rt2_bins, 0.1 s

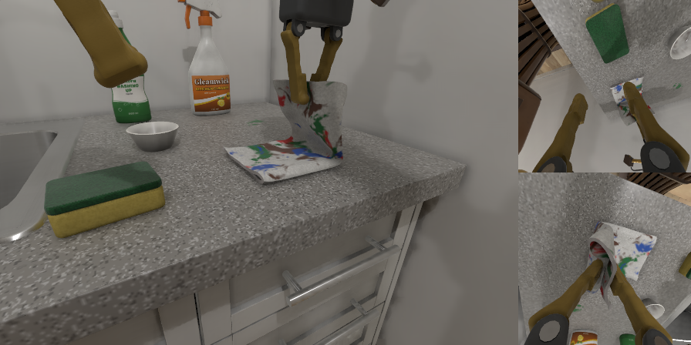R 469 -280 1006, -2 5 -100, -2 100 5, 6. L 397 -45 1058, 5 -38 -92, 100 -3 7, 60. Camera 170 -43 1056, 80 -43 -42, -47 -88 1

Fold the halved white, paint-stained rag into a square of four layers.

0 126 138 119 126 126 128 238 128 128 128 128 128 128 103
